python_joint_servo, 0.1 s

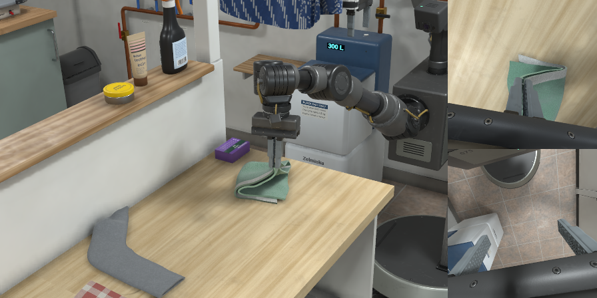R joints 159 -6 -121 67 66 107 -57, 313 51 207, 0 0 -100, 0 100 0, 110. L joints 157 47 107 29 -60 98 -31, 167 849 96, -4 13 -99, 96 27 0, 4. Torso joints 369. Camera -604 2133 879, 52 -73 -44, -82 -57 -4
right.servo_j([2.772, -0.101, -2.111, 1.171, 1.155, 1.861, -0.991])
right.gripper.move(0.110)
left.servo_j([2.738, 0.817, 1.860, 0.500, -1.043, 1.714, -0.542])
left.gripper.move(0.004)
torso.move(0.369)

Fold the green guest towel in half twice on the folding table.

left.servo_j([2.757, 0.836, 1.842, 0.499, -1.013, 1.727, -0.540])
left.gripper.move(0.000)
